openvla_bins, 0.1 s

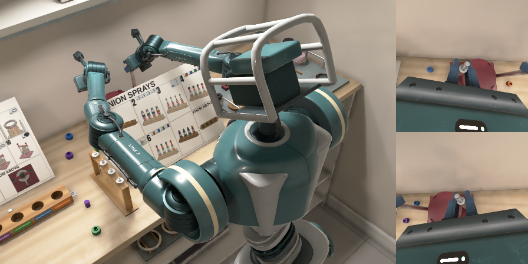R -258 -243 1559, -53 22 82, 65 -53 55, 15. L -389 -165 1479, -34 11 94, 87 -35 35, 15. Base. Camera 1057, -3 -74 -67

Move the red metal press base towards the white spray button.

128 120 120 128 128 128 0 128 120 120 128 128 128 0 128 128 128
